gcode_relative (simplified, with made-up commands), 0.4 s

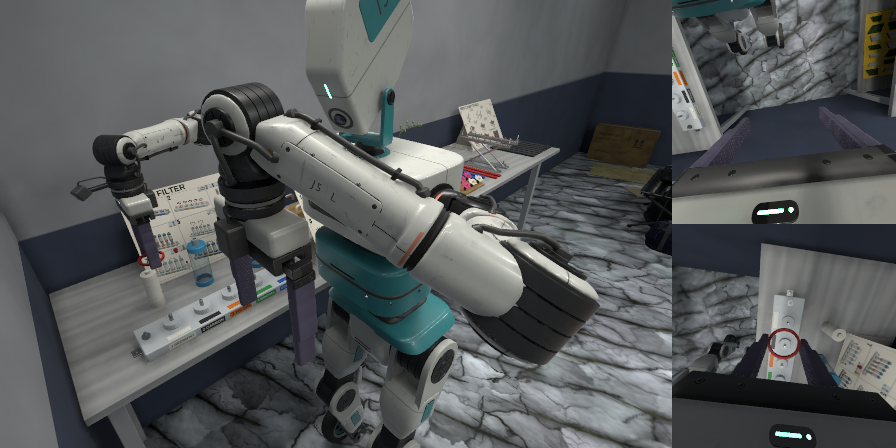R 448 -334 1057, 0 0 -100, 0 -100 0, 58. L 406 170 1185, 0 0 -100, 0 100 0, 128. Base. Camera 564 489 1516, -57 -67 -48, -76 65 -2

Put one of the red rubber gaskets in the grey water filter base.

T1 G91 G1 X-0.3 Y-1.4 Z-8.9 A0.0 B0.0 C0.0 S54.8
M100 (base) -0.4 0.0 0.0
